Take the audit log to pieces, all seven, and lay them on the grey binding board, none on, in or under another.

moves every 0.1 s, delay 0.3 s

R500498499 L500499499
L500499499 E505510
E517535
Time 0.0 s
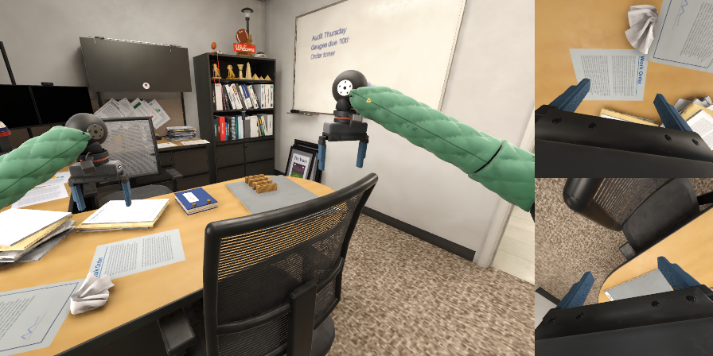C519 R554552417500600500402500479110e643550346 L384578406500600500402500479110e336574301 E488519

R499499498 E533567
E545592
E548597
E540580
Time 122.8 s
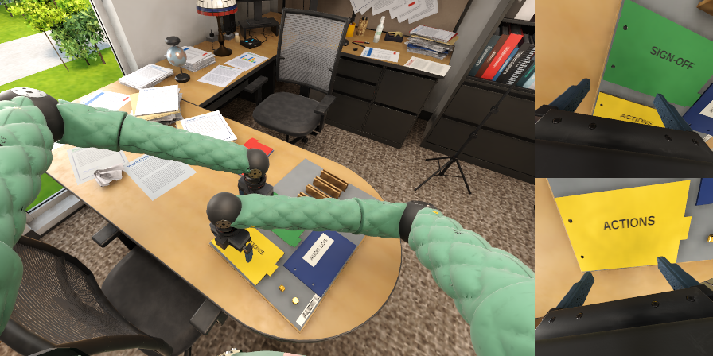C548 R474678336500600500584500446110e598635329 L490678377500600500584500446110e378571353 E502548

R519499549500474501500 L478499552501474500500e504506501
R518499550500475500500 L479498550501475500500e506506502
R518498552500475500500 L480498547501475500500e508507503
R518498555501475500500 L479498546501475500500e510508504
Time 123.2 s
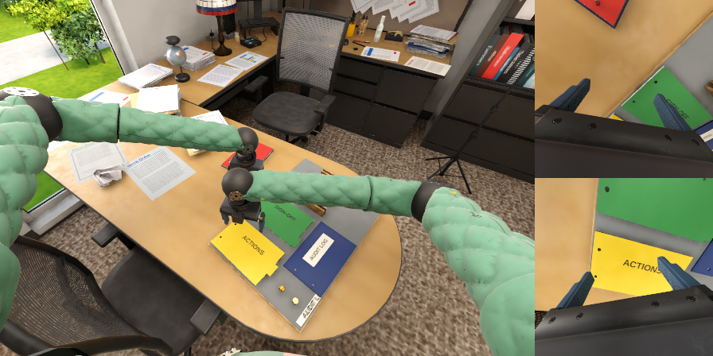C548 R481678356500600500598500480110e605622336 L481678400500600500598500480110e376570351 E502548

R517498556501475500500 L480498543500475500500e512508505
R517498559500475500500 L480498543500474501500
R516498560500475500500 L481498541501475501500
R515498561501475501500 L483498538501476500500
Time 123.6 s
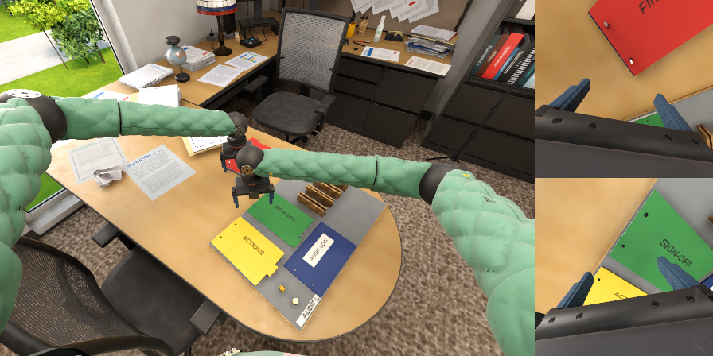C548 R490678382500600500597500522110e608609342 L470678423500600499597500523110e378571352 E502548

R514498562501475501500 L483498536501475500500
R513497565501474500500 L483498536501474500500e524509510
R511498564501475500500 L486498535501476500500
R510499565501477500500 L488498535501477501500
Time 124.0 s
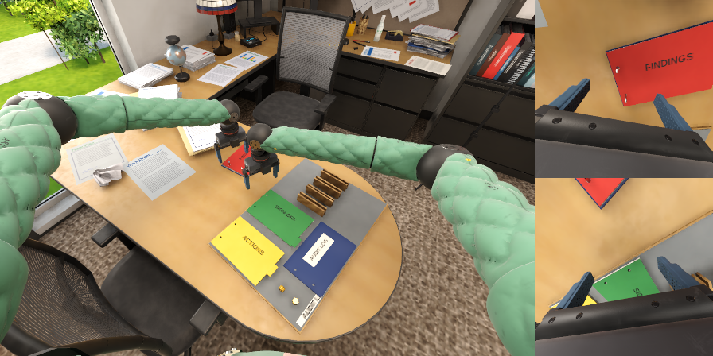C548 R495678406500600500585500553110e606602346 L463678438500600499585500553110e381573353 E502548

R506502557501482500500 L492501532500482501500
R502504546501489500500 L495504529500489500500
R501508530501494500500 L498508521501494500500
R501510513 L500510509
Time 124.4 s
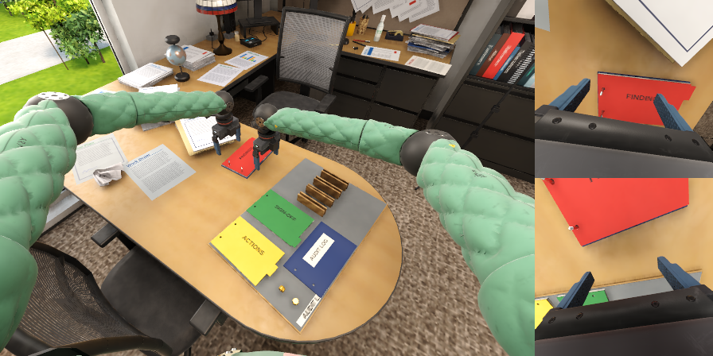C548 R500678433500600499562500579110e596596352 L457678454500600500561500579110e388575355 E502548

R501507503501499500500 L501506502
R500502499
hold
hold
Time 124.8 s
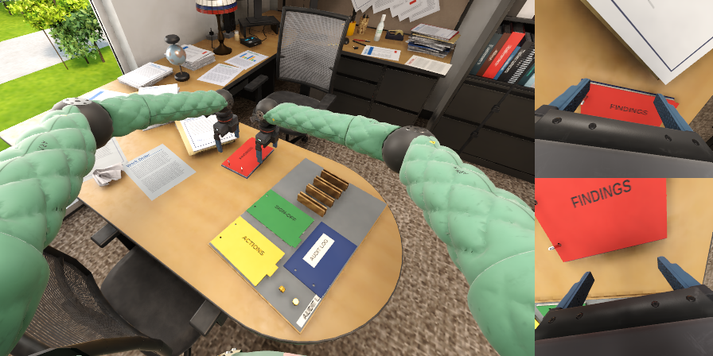C548 R500682445500600500555500584110e585596354 L456682461500600500555500584110e396580357 E502548

L501499499
L501499499
L501499499
hold
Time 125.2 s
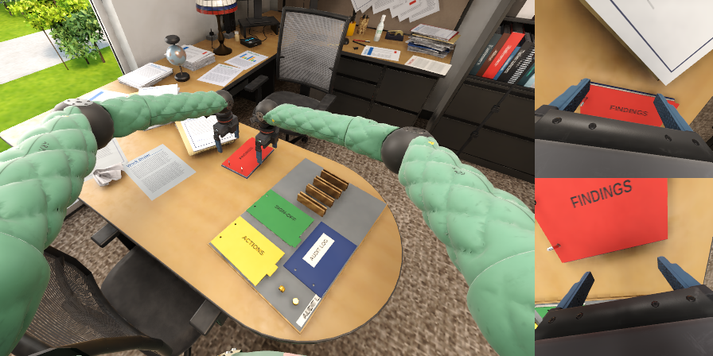C548 R500682445500600500555500584110e585596354 L456682462500600500555500584110e396580357 E502548

hold
R500505499 L502505498e521510505
R499512500 L503512497
R498517501 L504516497
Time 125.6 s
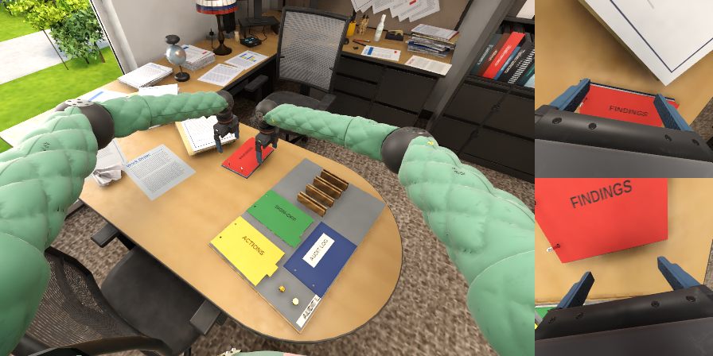C548 R500683445500600500555500584110e585596354 L456683462500600500555500584110e397580357 E502548

R498517502 L503518497
R498516501 L503516498
R498513500 L503512498
R497507501 L505506496
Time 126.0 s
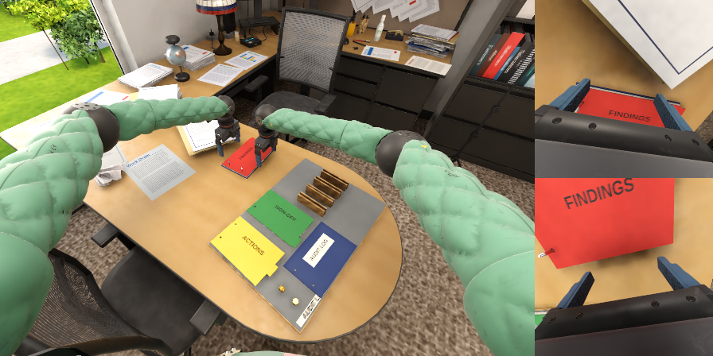C548 R499689446500600500555500584110e582599354 L457689461500600500555500584110e399582358 E502548

R496501502 L507500494
R496498502 L506497495
R496497502 L505497496
R496493502 L506493496500500500500
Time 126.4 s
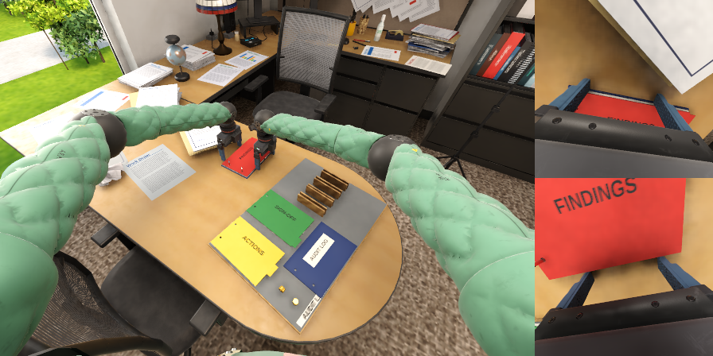C548 R497694446500600500555500584110e578601353 L458694460500600500555500584110e401586357 E502548

R496487501 L507488496
R496482501 L507484496
R496481500 L507482495e512498504
R495481500 L506482495
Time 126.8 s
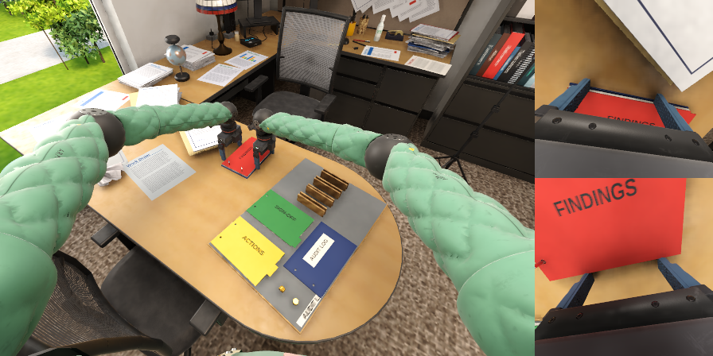C548 R497692447501600499554500584110e576600354 L458692460499600501554500584110e400585357 E502548

R495481501 L506482496
R496485501 L507487496
R496488501 L507490497
R496492501 L507494496
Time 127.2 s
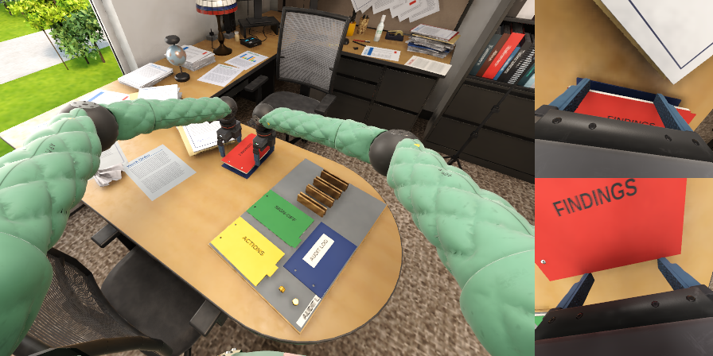C548 R497687447501600499554500584110e578598354 L458687460499600501554500584110e398582358 E502548

hold
hold
R498489499 L510491494
R503482496 L514484491
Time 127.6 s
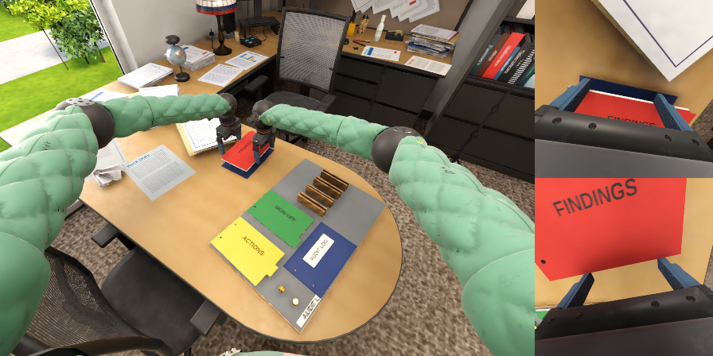C548 R497684447501600499554500584110e579596355 L458684460499600501554500584110e397580357 E502548

R513480489500502501500 L524484485498502497500
R522484482499503499500 L534489479497503496500e516505505
R529487477498504497500 L542495475495504494500e519509504
R532489475497505496500 L545499474494504493500e521514503
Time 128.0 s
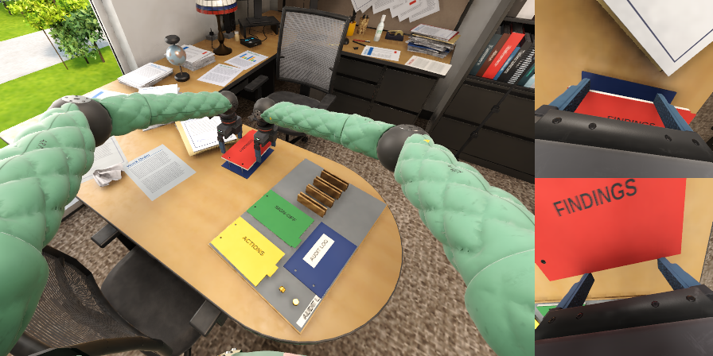C548 R500681445502600499554500584110e582595354 L460681458499600501554500584110e396578357 E502548

R534491473496505495500 L547503472494505492500
R534492472496505495500 L547503471494505492500
R534492471495505495500 L549503470494505491500
R534492473495505495500 L548502471494505492500e526519503
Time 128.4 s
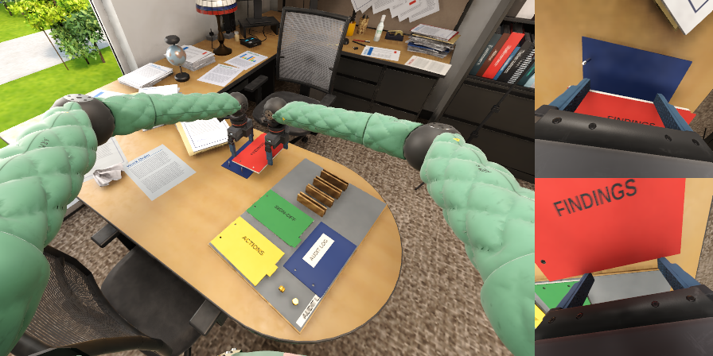C548 R513676435508599494557500582110e597592352 L475680450505600496557501582110e397578358 E502548

R534492472495505494500 L549503470494505491500e527519503
R533492473496505495500 L548502471494505491500e527521502
R533493473496505495500 L548503470494505491500e527522501
R532494474496505495500 L547502471494504492500e528521501
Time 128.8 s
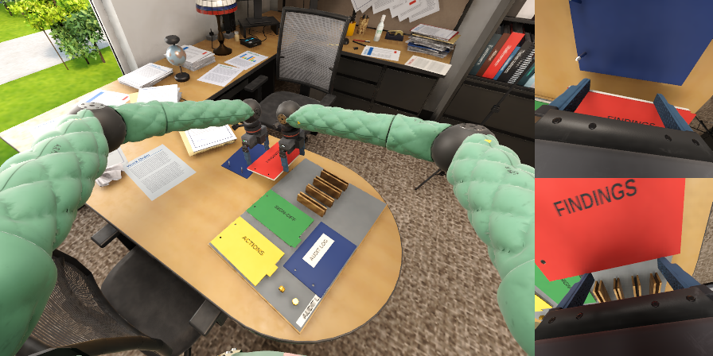C548 R529674423517598486561500579110e611590348 L492682439514598488561501579110e401583358 E502548

R530497476497504496500 L544503472495504493500e527520500
R526503478498503498500 L539506474497503494500e526520500
R518512485499502499500 L529512480498502496500
R507518493 L518516488
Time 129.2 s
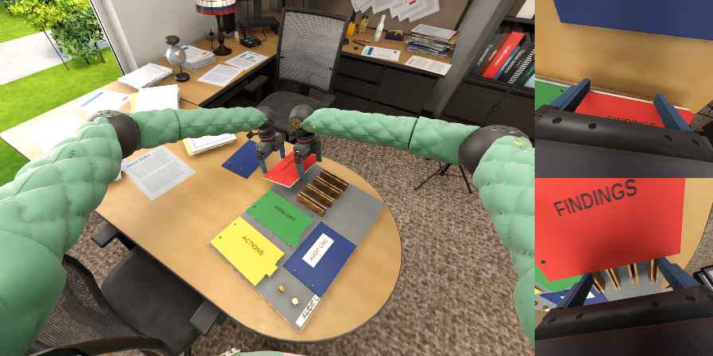C548 R545672412525594479565500576110e622587343 L509685429522595480565501576110e407588359 E502548

R499517498501502501500 L509515493
R496512500 L506510495
R495505501 L505503495
hold
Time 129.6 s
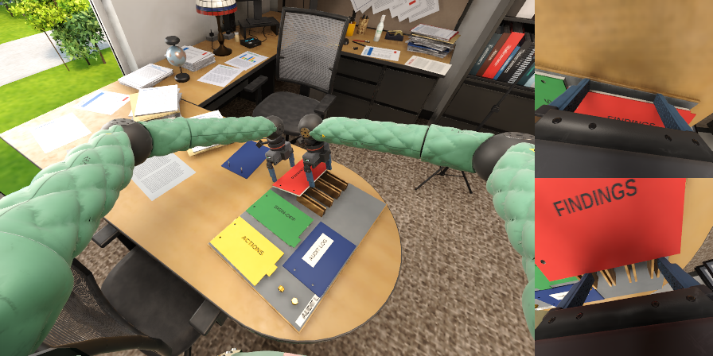C548 R552679406527593476566500575110e628590339 L518693424524594478567501575110e413595358 E502548

hold
R499501498 L503499497
R501501496 L500499500
R503500495 L499499501
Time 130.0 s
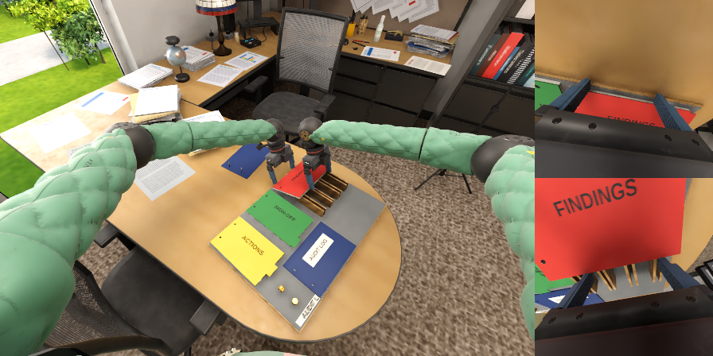C548 R553680406527593476567499575110e629590339 L518694424525594478567500575110e414596358 E502548

R503496497501500500492 L496497502
R500489498 L493490504
R495483499500500500500 L488481508e504494503
R485480503 L481472513e499488504
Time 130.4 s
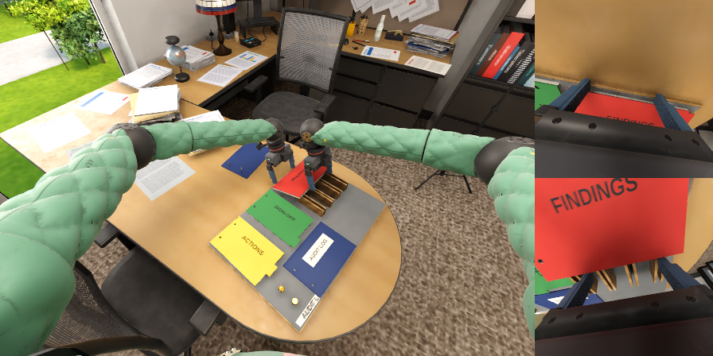C548 R554681405526594477567500574110e630590338 L518694424526594477567500574110e414596358 E502548

R473482507 L473465518e495485504
R461489511500498500500 L463465521501499502500
R453496514500494501500 L455467522503498504500
R450501515499483504500 L447476521504497505500e482486499
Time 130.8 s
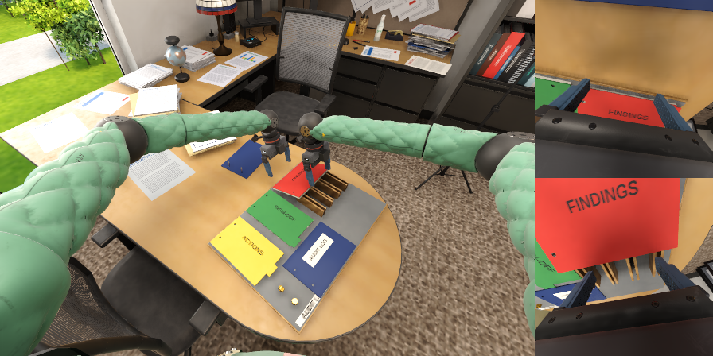C548 R548673407526594477567500574102e627588341 L510683430526594477567500574110e408589359 E502548

R449502516499472507500 L441481521504497505500e480487497
R450502516500466508500 L439486518504497505500e481491496
R451502516500464509500 L438488518504497505500e482492495
R451502515499463509500 L437489517504497505500e483495495
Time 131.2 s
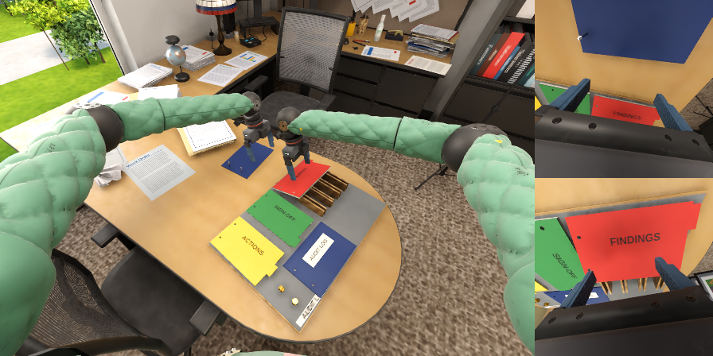C548 R530674412526595480553503585102e615589347 L492673439521596482565500576110e400582358 E502548

R451503515499462509500 L436490518504497506500e485495495
R452502515499463509500 L439490517504497506500e489494497
R451502515499463510500 L438489518504497506500e490495496
R452503515500463509500 L439489518504497506500e493498497
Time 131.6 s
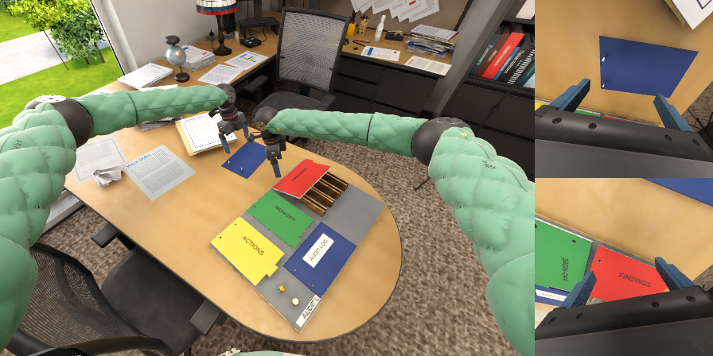C548 R509675420521597492501508600102e600588353 L465669447515598488561500579110e387576355 E502548

R452503515500463509500 L440489517504497506500e495498498
R453503514499465509500 L440489516504497505500e495499497
R455503513499469508500 L439489517504498505500e498501499
R460503510500478506500 L446490515503498504500e503503502
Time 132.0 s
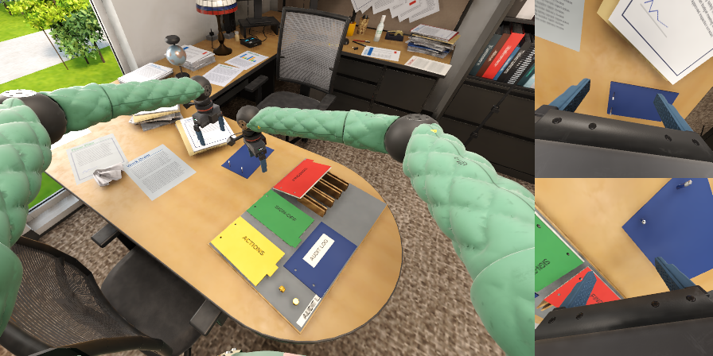C548 R488677427511599499446506584102e586589356 L439665455507600495557500582110e377571351 E502548

R469505508500487504500 L456492512502499503500e506505502
R482505505 L470493508e511506506
R490506502 L480494505
R497503501501500500500 L492496501501499501500
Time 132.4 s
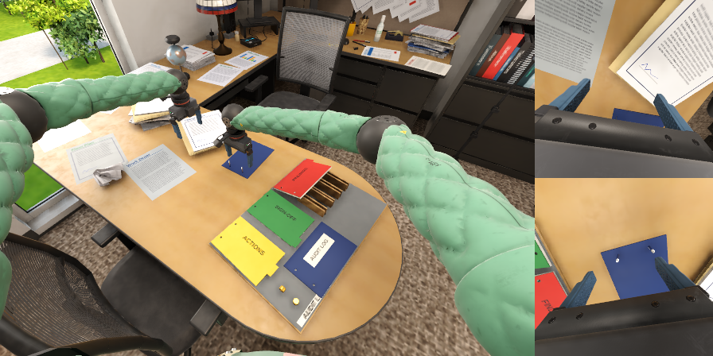C548 R470679432501600500418501557102e570591358 L414662462501600499555500584110e371568348 E502548

R500500499 L498497499
hold
hold
hold
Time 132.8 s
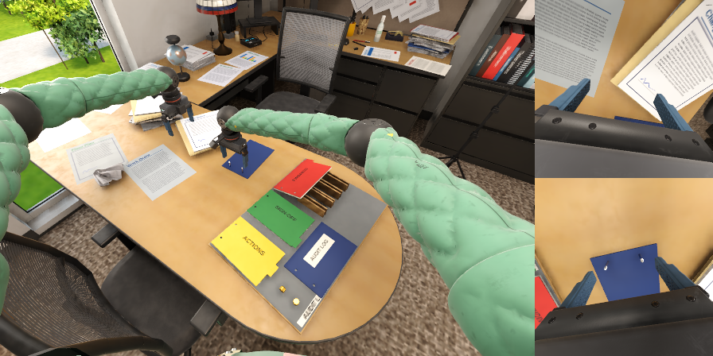C548 R466682434500600500416500554102e563593357 L407661464500600500554500584110e370568347 E502548

hold
R501506499
R502513499
R502518499
R502519499
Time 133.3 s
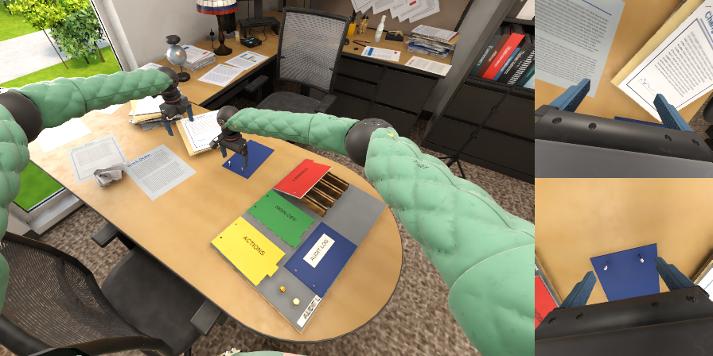C548 R466683434500600500416500554102e563593357 L407661464500600500554500584110e370568347 E502548

R501516498
R501511499
R501506499
hold
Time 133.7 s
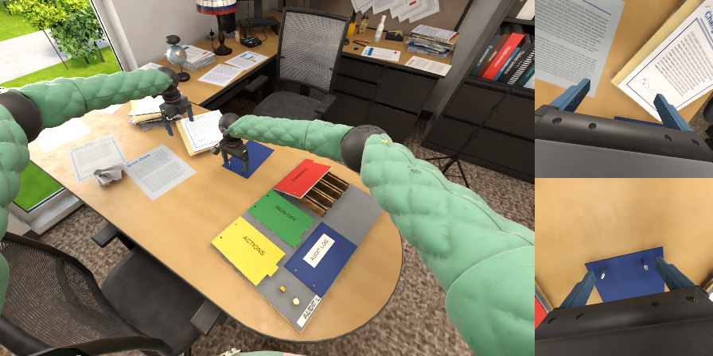C548 R466691434500600500416500555102e561596356 L407661464500600500554500584110e370568347 E502548

hold
R501498499500500500464
hold
hold
hold
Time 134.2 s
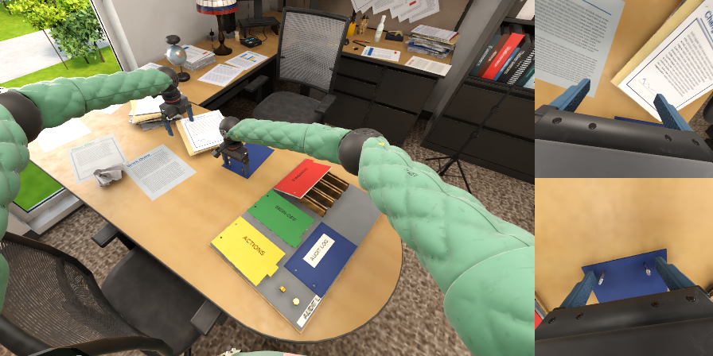C548 R466693434500600500416500554102e559598356 L407661464500600500554500584110e370568347 E502548

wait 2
R501496499
R501489499
R501482499
R501480498
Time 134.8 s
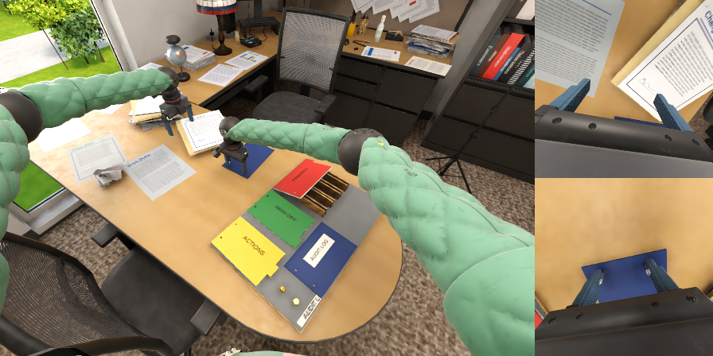C548 R466693434500600500416500554075e559598356 L407661464500600500554500584110e370568347 E502548

R500482498
R500488499501500500500
hold
R501498499
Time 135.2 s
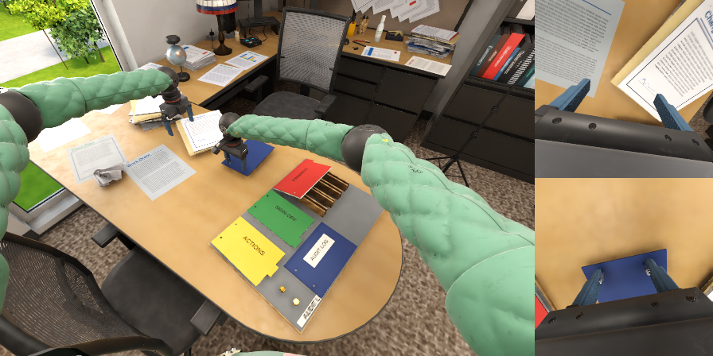C548 R466687433500600500416500554075e562595357 L407661464500600500554500584110e370568347 E502548

hold
hold
hold
R502497499
hold
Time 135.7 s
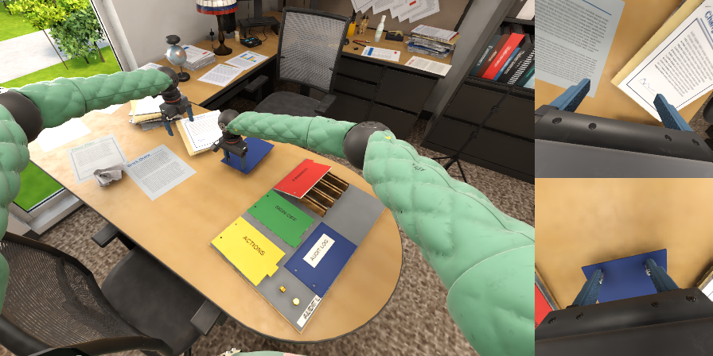C548 R466686434500600500416500554075e562594357 L407661464500600500554500584110e370568347 E502548

hold
R501497498
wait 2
R501488499
R502478499
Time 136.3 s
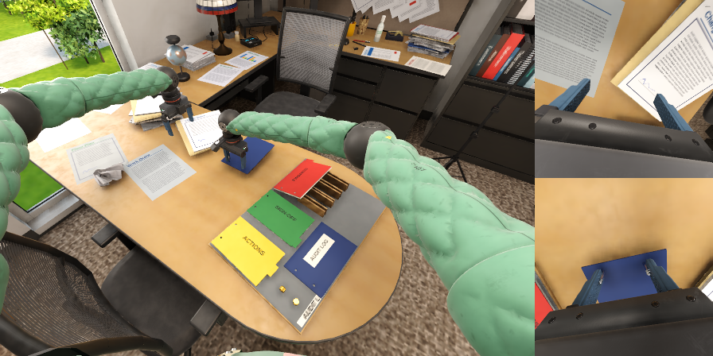C548 R466686434500600500416500554075e562594357 L407661464500600500554500584110e370568347 E502548

R507467495
R514464489
R528473480500501500500
R540489470500502500500
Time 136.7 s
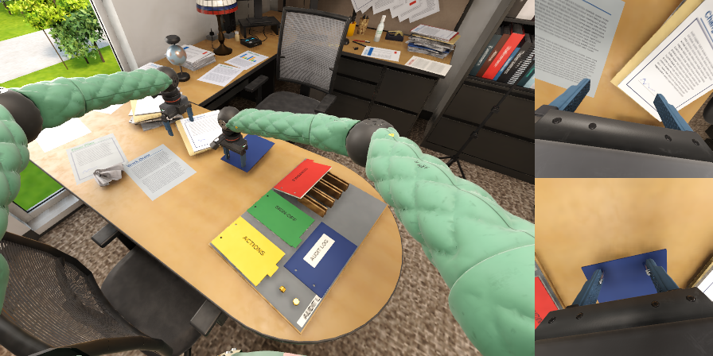C548 R466681433500600500416500555075e564592357 L407661464500600500554500584110e370568346 E502548

R548497465500502500500
R549498464500502500500
R548499464500502500500
R547499464499502500500
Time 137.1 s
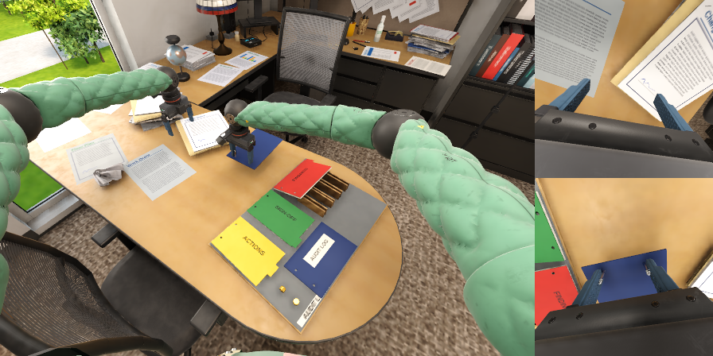C548 R479672424500600501417500556075e588587357 L407661464500600500554500584110e370568347 E502548

R548499464499503499500
R548499465
R547499465500502500500
R548499465500502500500
